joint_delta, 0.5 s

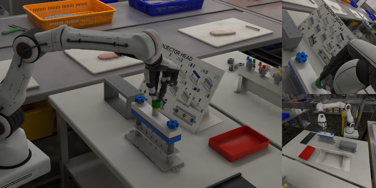R joints 59 17 70 8 101 -111, 479 -407 1104, 5 0 -100, 94 33 5, 1, tips 21 51 176, 33 70 178, 7 76 177, -14 61 79, -31 60 72. Torso joints 383. Base. Camera -518 -1332 1811, 62 63 -46, 72 -69 4

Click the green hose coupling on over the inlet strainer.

R500500502501497500499t502526491i497489496m500487493r500500500l501500500 B500500500
